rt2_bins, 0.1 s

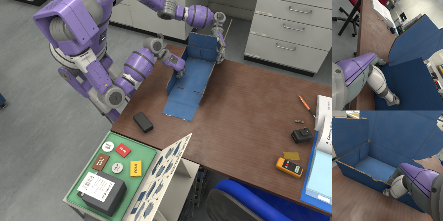R 357 123 784, -8 24 -97, 99 9 -5, 0, tips 15 38 124, 20 49 125, 4 51 124, -13 51 121. L 461 287 803, -31 -94 -13, -90 25 37, 96, tips 16 9 122, 21 -104 125, 4 -106 125, -13 -107 121. Base. Camera 768 -765 1771, -29 52 -80, 90 44 -4

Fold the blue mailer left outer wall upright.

0 128 128 128 128 128 128 254 128 128 128 128 128 128 128 128 128 128 128 128 128 128 128 128 128 128 0 128 128 128 128 127 128 128 128 128 128 128 128 128 128 128
